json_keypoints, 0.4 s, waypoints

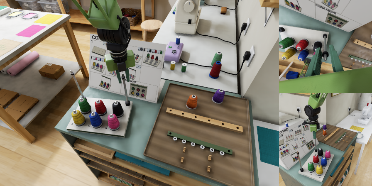R 875 114 184, 1 -1 -100, 68 -73 2, 25. Camera 449 -235 683, 58 37 -73, 49 -87 -6
{"arm": {"points": [872.9, 115.2, 303.5, 859.5, 130.4, 183.1, 889.8, 97.7, 183.9]}}

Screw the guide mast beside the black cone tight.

{"arm": {"points": [872.3, 114.7, 303.3, 867.2, 120.8, 183.1, 880.8, 106.1, 183.4]}}
